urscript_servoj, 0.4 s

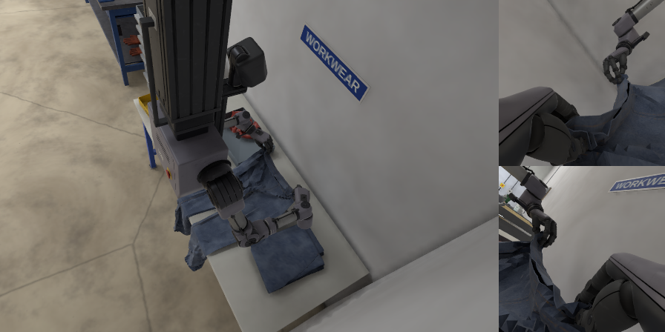R joints 12 11 82 78 -63 -76, 539 -150 1030, 30 49 -82, 43 69 57, 0, tips 11 43 123, 21 50 126, 5 58 124, -11 49 122, -29 50 109. L joints 13 11 79 80 -66 -78, 538 149 1031, 27 -50 -82, -39 72 -57, 0, tips 12 -50 122, 22 -63 125, 5 -64 126, -12 -57 121, -30 -58 109. Torso joints 703. Base. Camera -261 -645 2415, 39 44 -81, 86 -48 16
servoj([0.2008, 0.1885, 1.4253, 1.3672, -1.0928, -1.3275]) # right
rq_move(255) # right
set_thumb([0.011, 0.043, 0.123]) # right
set_index([0.021, 0.050, 0.126]) # right
set_middle([0.005, 0.058, 0.124]) # right
set_ring([-0.011, 0.049, 0.122]) # right
set_little([-0.029, 0.050, 0.109]) # right
servoj([0.2335, 0.1946, 1.3837, 1.3891, -1.1557, -1.3643]) # left
rq_move(255) # left
set_thumb([0.012, -0.050, 0.122]) # left
set_index([0.022, -0.063, 0.125]) # left
set_middle([0.005, -0.064, 0.126]) # left
set_ring([-0.012, -0.057, 0.121]) # left
set_little([-0.030, -0.058, 0.109]) # left
set_torso([0.703])
set_base([0.000, 0.000, 0.0000])

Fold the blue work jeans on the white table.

servoj([0.2026, 0.1889, 1.4255, 1.3671, -1.0923, -1.3287]) # right
set_thumb([0.020, 0.074, 0.105]) # right
set_index([0.019, 0.028, 0.115]) # right
set_middle([0.005, 0.052, 0.121]) # right
set_little([-0.028, 0.050, 0.109]) # right
servoj([0.2350, 0.1951, 1.3839, 1.3903, -1.1542, -1.3656]) # left
set_thumb([0.020, -0.078, 0.105]) # left
set_index([0.020, -0.043, 0.118]) # left
set_middle([0.005, -0.052, 0.121]) # left
set_base([-0.001, 0.000, 0.0001])
